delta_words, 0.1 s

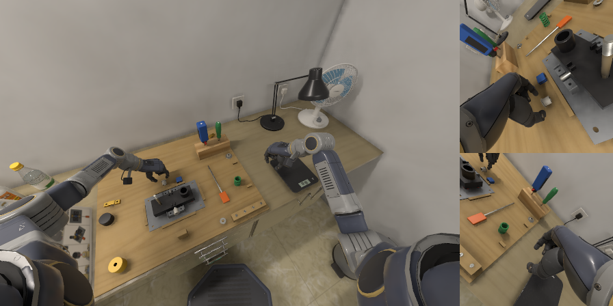R 183 575 419, -1 100 -1, -67 0 74, 19, tips 15 23 125, 15 71 126, 6 43 74, -10 40 66, -21 39 59. L -339 706 427, -1 100 0, -90 -1 -43, 22, tips 15 -21 124, 15 -73 125, 6 -43 74, -10 -40 66, -22 -39 60. Base. Head -2 50. Camera 759, 0 77 64, 100 0 0

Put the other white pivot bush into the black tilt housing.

R right 0 close 1t500500500i500500500m500500500r500500500l500500500 L right 3 down 14 away 2 tipaway 0 open 4t500503500i500497500m500500499r500500500l500500500 B500500500 E500500
